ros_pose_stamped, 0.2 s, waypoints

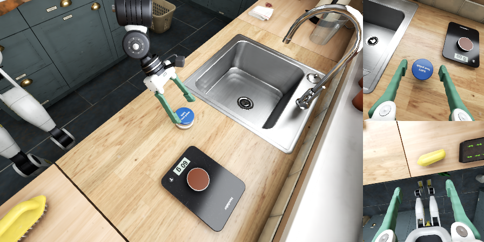R 510 -50 1164, 0 0 -100, 0 -100 0, 124. L 693 434 991, 64 11 -76, 17 -98 0, 91. Camera 896 118 1500, -29 45 -84, 78 62 6
right_pose: {position: {x: 0.5103, y: -0.0499, z: 1.1639}, orientation: {x: 1.000, y: 0.000, z: 0.000, w: 0.000}}
right_gripper: {position: 0.1240}
left_pose: {position: {x: 0.6931, y: 0.4340, z: 0.9906}, orientation: {x: -0.935, y: -0.082, z: -0.344, w: 0.029}}
left_gripper: {position: 0.0915}

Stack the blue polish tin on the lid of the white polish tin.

right_pose: {position: {x: 0.5102, y: -0.0501, z: 1.1639}, orientation: {x: 1.000, y: 0.000, z: 0.000, w: 0.000}}
left_pose: {position: {x: 0.6838, y: 0.4327, z: 1.0286}, orientation: {x: -0.936, y: -0.081, z: -0.340, w: 0.032}}
left_gripper: {position: 0.0945}
